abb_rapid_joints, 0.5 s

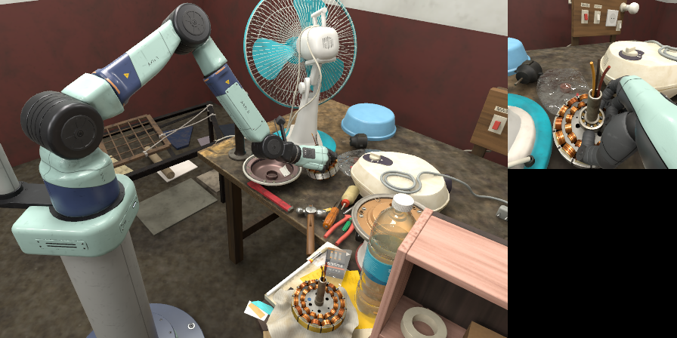R joints -57 72 -32 92 10 -37 68, 604 370 44, 34 53 -78, 94 -16 30, 17, tips 18 25 105, 17 68 106, 6 44 65, -10 40 59, -21 40 53. Camera 455 -632 703, -6 82 -57, 100 7 -1
MoveAbsJ [-57.2,72.3,-31.7,92.4,10.2,-37.1,67.8], vmax, fine, tool0;
g_MoveTo 16.8;
Set_thumb [17.8,24.5,105.4];
Set_index [17.3,68.2,106.3];
Set_middle [6.0,44.4,65.0];
Set_ring [-9.8,40.3,59.3];
Set_little [-21.3,40.2,53.1];

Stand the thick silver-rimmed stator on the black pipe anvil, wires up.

MoveAbsJ [-57.1,72.7,-31.5,92.0,10.3,-37.1,67.8], vmax, fine, tool0;
g_MoveTo 0.7;
Set_thumb [17.4,36.5,102.3];
Set_index [19.5,55.0,102.3];
Set_middle [6.0,44.4,66.9];
Set_ring [-9.8,41.8,59.8];
Set_little [-21.6,40.2,54.3];
